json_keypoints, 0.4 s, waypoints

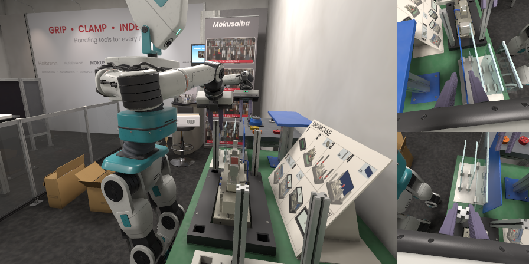R 359 -4 1024, -7 55 -83, 99 14 1, 25. L 442 253 1014, 9 -60 -79, -99 -14 0, 30. Base. Camera 568 -836 1223, -32 91 -25, 94 33 0
{"right": {"points": [366.7, -69.7, 1123.8, 336.5, -7.1, 1023.4, 380.8, -0.7, 1024.0]}, "left": {"points": [431.5, 325.1, 1108.8, 417.3, 249.1, 1013.8, 466.5, 256.3, 1013.7]}, "base": [0.0, 0.0, 0.000]}

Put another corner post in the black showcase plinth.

{"right": {"points": [366.5, -69.8, 1119.7, 348.2, -5.4, 1019.6, 369.1, -2.4, 1019.9]}, "left": {"points": [432.1, 325.5, 1108.1, 417.9, 249.4, 1013.0, 467.1, 256.6, 1012.9]}, "base": [0.5, 0.1, 0.000]}
